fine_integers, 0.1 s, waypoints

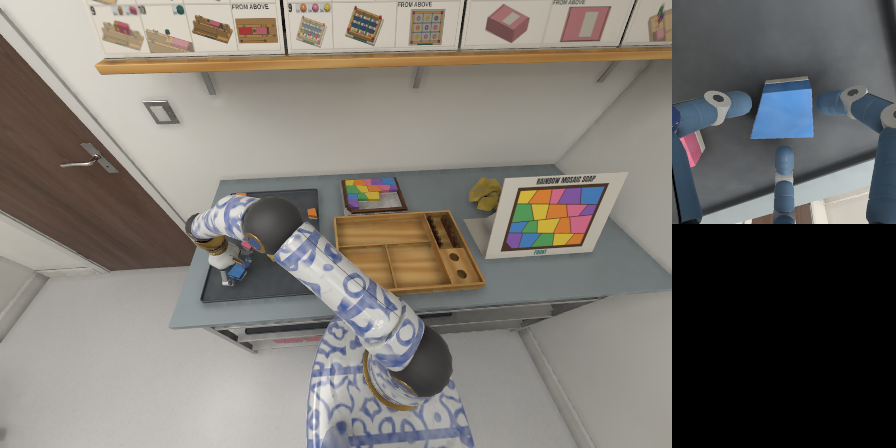R 385 474 25, 0 0 -100, -50 86 0, 59, tips 0 -38 139, 33 19 139, -32 19 139. Base. Camera 15 147 744, 61 -4 -79, -6 -100 0
38523,47352,2528,-8175,30327,45,5913,0,-3752,13907,3263,1869,13940,-3241,1902,13945,0,0,0

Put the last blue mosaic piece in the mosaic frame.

38523,47352,2551,-8310,30286,54,3497,0,-2522,13289,2104,1229,13273,-2132,1211,13277,1,-34,0
